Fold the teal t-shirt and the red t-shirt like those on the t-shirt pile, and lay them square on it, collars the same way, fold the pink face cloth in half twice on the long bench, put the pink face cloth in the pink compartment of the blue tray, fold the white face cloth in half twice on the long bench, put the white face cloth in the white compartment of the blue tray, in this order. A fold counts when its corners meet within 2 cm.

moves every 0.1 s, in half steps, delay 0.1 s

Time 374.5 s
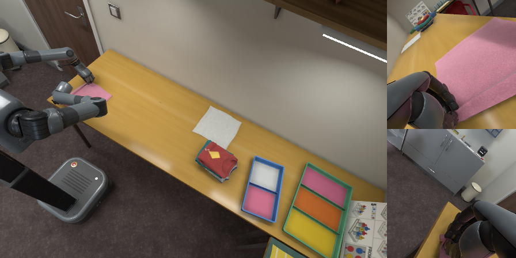C559 R314821472500600501414500550000t517544619i525560623m506559622r486559621e404741412 L343821520501600501413501549000t518456619i525440623m506441622r486440621e264742478

R509508495t504523488i498481493m500491497r500497500 L506508498t503477488m500508498r500503500
R509508497t504524488i498480493m500491497r500497500 L506508498t503476487i498519492
R509508497i498480492m500491497 L508508497m500508497r500502500
R509508497t504525487r500498500 L507508495m500508497
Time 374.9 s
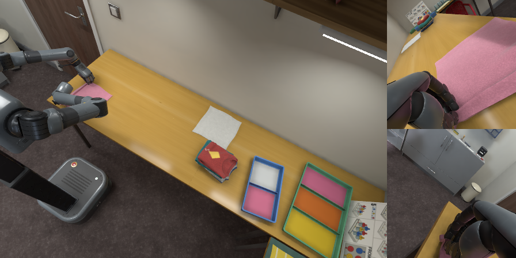C559 R315820472500600501414499550000t517544620i525559624m506558623r487556621e405741412 L344821519501600501413500549000t518456619i525441623m506442623r487443621e264742478

R509508497t505526486i498479491m500490496r500498500
Lt504475487
Rr500498499 L502508499i498519492
Rt505527486i498478491m500489496
Li498520492m500509497r500501500
Rm500489495r500498500 Lm500509496
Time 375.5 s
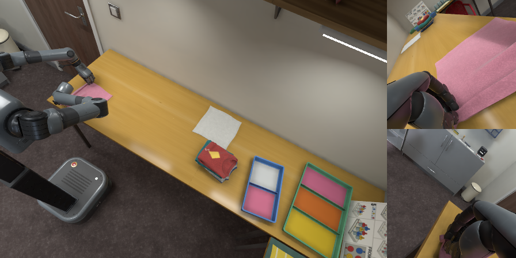C559 R316820471500600501414499550000t517544621i525559625m506557624r487553621e405741411 L345821519501600501413500549000t518455620i525440624m506442623r487444621e264742478

Rt505528485i498477490m500489495 Lt504474486i498521491
Rr500498500 Lm500509496r500501500
Rm500488495
R506508500t505529484 L502508499
R506504500 L504504499
R508498497i498477489 L506496498
R508490497500500500500m500488494r500498500 L506488498m500510496
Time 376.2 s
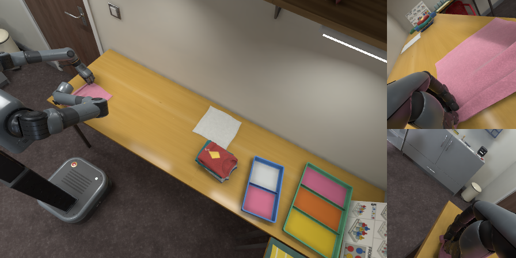C559 R316820471500600501413500550000t517544621i525558625m506556625r487552621e405741411 L345821519501600501413500549000t518456620i525441624m506442624r487446621e264742478

R507482495501500502500i498477489 L506480498501500502500i498522491r500501500e495484508
R507476495 L506474498
R508472493501500502500 L505472496503500503500t504473485
R510472492501500504500 L509472495504500505500i498522490m500510495
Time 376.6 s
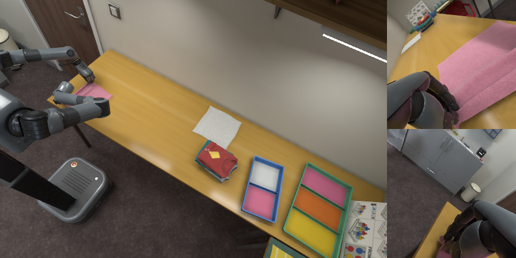C559 R317817470500600501414499550000t516544621i524558625m506556625r487551621e408739410 L346817518500600501413499549000t518456620i525441625m506442624r487447621e263740479

R514472491502500506500 L514472493503500508500t504472485r500501500
R523472487505500507500 L523472487503500509500
R528472483505500509500 L530472483506500511500m500511495
R529476481506500511500 L529474481509500512500i498523490
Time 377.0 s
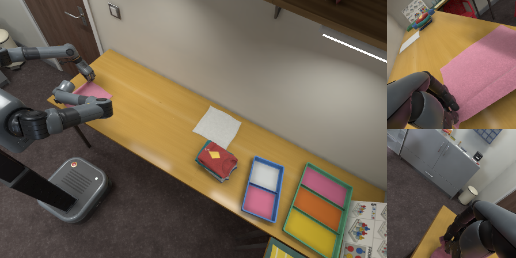C559 R320811469496600504414495550000t516544621i524558625m506556625r487551621e413736407 L349811517495600503413494549000t518455621i525441625m506442624r487447621e263737481

R530480483506500511500 L529476481509500514500t504472484
R530484483506500511500 L527482481507500514500
R531488485506500511500 L532486482507500514500
R532490482507500512500 L534490481507502514500r500501500
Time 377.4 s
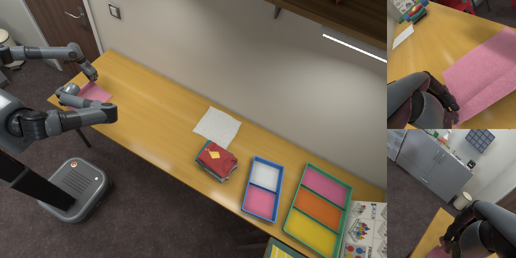C559 R327806465488599508414486550000t516544621i524558625m506556625r487550621e421734398 L355806513485598509414482548000t518456621i525441625m506442624r487448621e267734482

R535492479507500512500 L535492481507500514500t504471484
R536496476507500512500 L537494478510500516500
R536500476507500512500 L537498478510500516500
R538504475507500512500 L535502479510500516500m500512495
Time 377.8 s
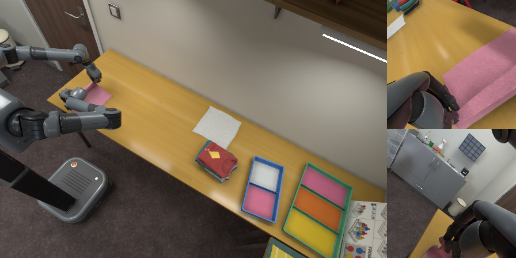C559 R334804461479597513416475549000t516544621i524558625m506556625r487550621e427732389 L362805509474595515417470547000t518456621i525441625m506442624r487449621e276732482

R540510477507500514500 L535508479510500516500
R539514477507500514500 L534514477511500517500i498524489
R539518477507500512500 L536516476511500517500
R537520478507500512500 L536518476510502516500
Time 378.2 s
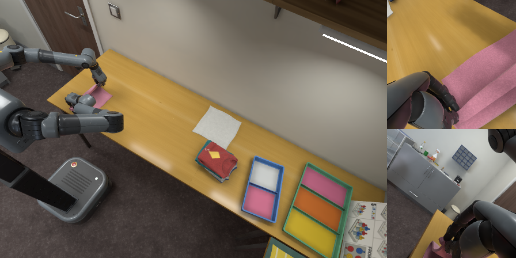C559 R342806456470593519419464547000t516544621i524558625m506556625r487550621e432726382 L369806505462590522422457544000t518456621i525441625m506443625r487449621e288731480

R535522481507500512500 L534522477507502514500
R534526481506500511500 L533526479507500514500
R530526483506500511500 L530528483509500514500
R529526481506500511500 L528530483509500514500
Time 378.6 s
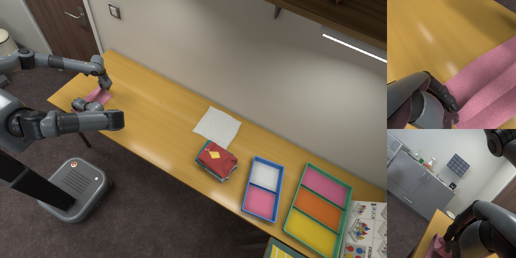C559 R349810452462589524423455545000t516544621i524557625m506556625r487550621e433721382 L376811500452584527427445542000t518456621i525442625m506443625r487449621e302732474

R527526481503500509500 L524528485508500510500
R520522486503500508500 L517522487505500509500
R511514494 L510512492504500505500
R504508499501500502500 L505506496
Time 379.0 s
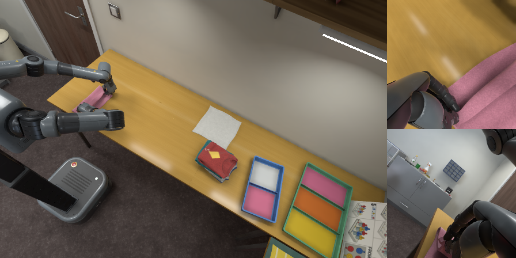C559 R355815449455585527426448543000t516544621i524557625m506556625r487550621e433721382 L380816497445578531433437538000t518456622i524442625m506443625r487449621e314734464

hold
hold
hold
hold
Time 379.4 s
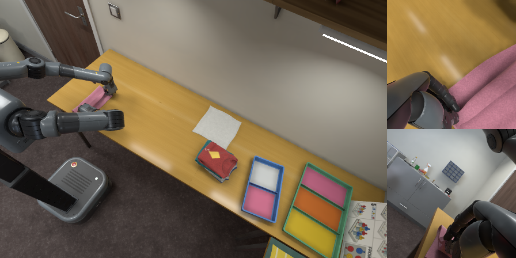C559 R355816448455585527427447543000t516544621i524557625m506556625r487550621e433722382 L381817497445577532433436538000t518456622i524442625m506443625r487449621e316734463

hold
hold
hold
R500498500499500498500t505526487i498479491m500489495r500501500 L498498501t504473485i498521491m500511495
R498498501499500496500t503513495i499488495m500494497r500504500 L498498501499502496500t502486494i499513495m500506497r500497500
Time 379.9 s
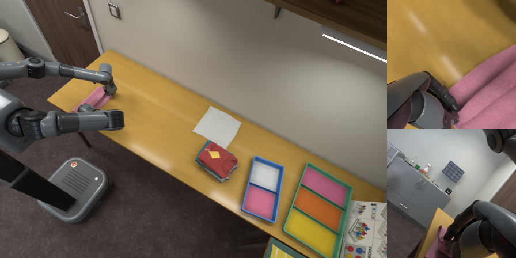C559 R355816448455585527427447543000t516544621i524557625m506556625r487550621e433722382 L381817497445577532433436538000t518456622i524442625m506443625r487449621e316734463

R496496501498500494500t501494501i500500499m500502499r499508500 L498498501496500495500t500505501i500501499m500498500r499492500
R496496501495500493500t501491503i500501500m500502500 L496496501495500493500t499509502i500499500
R496494501495500491500t501484503i501507500m500507500r499508499 L496496501495500491500t499516502i501493500m500492500r499492500
R494496502494500489500t500489502i500504500m500503500r500504500 L494496502494500489500t499510501i500497500m500497500r500497500e471496526
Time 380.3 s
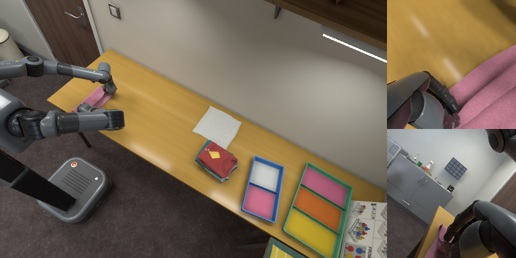C559 R355816448459588525424452544004t517538623i525558625m506559625r486558621e433721382 L381816497448580530431440540004t517462623i525441625m506441625r486441621e313734465

R492496503494500489500t500491500i501507500m500507500r499508500 L494496502493500488500t500508500i501494500m500494500r499494500
R492496503493500488500t500500499i500501500m500501500r500503500 L495494504493500486500t500501500i500499500m500498500r500497500
R493494505492500484500t500496500i501505500m500506500r499507500 L493496505489500481500t500506500i501493500m500493500r499492500
R492494503489500483500t500499500i500502500m500502500r500502500 L493494505485500478500t500502500i500498500m500498500r500497500
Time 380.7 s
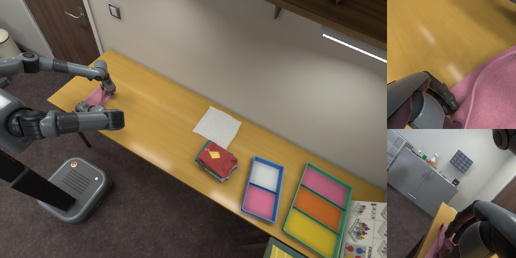C559 R354815449467592521420461546019t517529624i525565625m506565625r486564621e433720382 L380816497457586526425450543019t517471623i525436625m506435625r486436621e306734471

R491494505489500481500t500493500i501507500m500507500r499507500 L491494505485500476500t500506500i501494500m500494500r499494500
R488494507488500479500t500498500i500502500m500501500r500501500 L489494506483500472500t500502500i500498500m500498500r500498500
R488494509485500478500t500494500i501505500m500505500r500505500 L488496507483500470500t500505500i500495500m500495500r500495500
R488492509485500478500t500498500i500501500m500502500r500502500 L486494507483500470500t500502500i500498500m500498500r500498500
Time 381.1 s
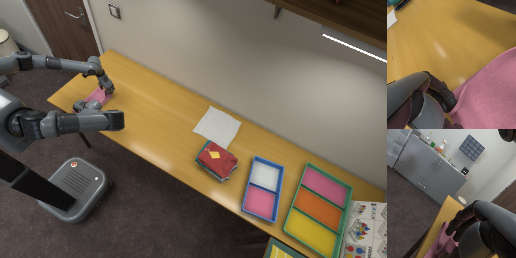C559 R352814450481597512416477549029t517524624i526570625m506569625r485570621e433721382 L379815498475595515417470548030t517476623i526430625m506430625r485430621e294736476

R488492509487500477500t500495500i500505500m500505500r500505500 L486496507483500470500t500505500i500496500m500496500r500496500
R489494506487500477500t500499500i500502500m500502500r500502500 L488498507483498472500t500502500i500498500m500498500r500498500
R489496506488500479500t500496500i500504500m500504500r500504500 L489498504483500472500t500504500i500497500m500497500r500496500
R490496508489500481500t500498500i500501500m500502500r500502500 L489498504483500472500t500502500r500498500e466516500
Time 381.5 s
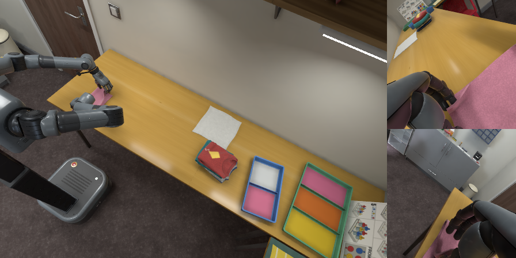C559 R351813451498600502414497550037t517520624i526574625m506574625r485574621e431721387 L377814499496600503413495549037t516480623i526426625m506426625r485426621e283741477

R490498508489500483500t500497500i500503500m500503500r500503500 L491498505487500475500t500503500i500497500m500498500r500498500
R490498508492500484500 L493498505489500481500m500498500r500498500
R493498505493500488500t500498500 L492500503491500486500
R496498501495500493500 L496500499495500491500
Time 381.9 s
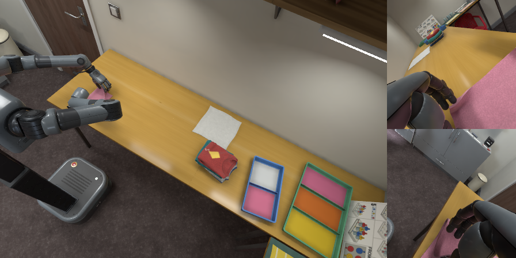C559 R349812452510599495414511550043t517517624i526577625m506577625r485577621e428720395 L376813500513599494414514549043t516483623i526423625m506423625r485423621e277744476

L497500499496500495500
hold
L502500499500500500500
hold
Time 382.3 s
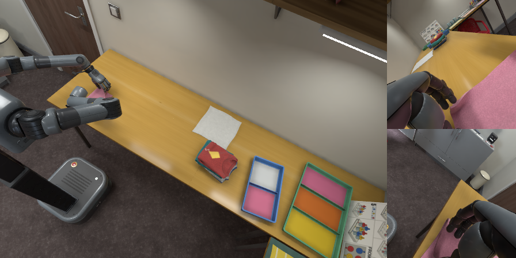C559 R349812452512599493415514550044t517517624i526577625m506577625r485577621e427720397 L376813499516598491415518549044t516483623i526423625m506423625r485423621e276745476

L500500500
hold
R502496499 L502498499501500502500
R504492499 L507494495501498504500
R509488495503500501500 L512488491504498505500
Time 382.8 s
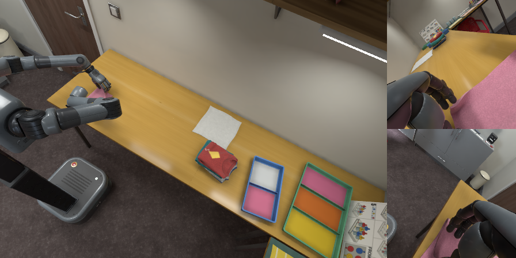C559 R349812452512599493415514550044t517517624i526577625m506577625r485577621e427719397 L376813499515599492414517549044t516483623i526423625m506423625r485423621e276745476

R512484491503500503500 L515484488504498505500
R517480489501500504500 L519480487505496507500
R521478488501500504500 L520478486503496508500
R526480488501500504500 L518476491502496506500
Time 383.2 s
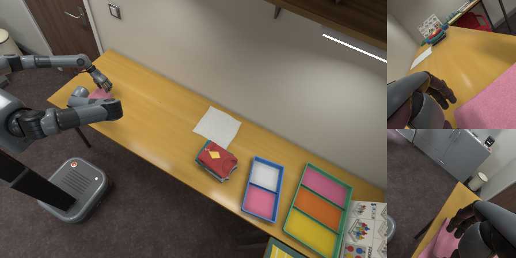C559 R352808451510599495414511550044t517517624i526577625m506577625r485577621e430716393 L380810497511599495412512547044t516483623i526423625m506423625r485423621e277743477

R529482487501500504500 L512478493501494504500
R538480488501500504500 L503480497501492502500
R550478486501502504500m500499500 L497480497500492500500
R565480487502504506500 L490478495502490499500
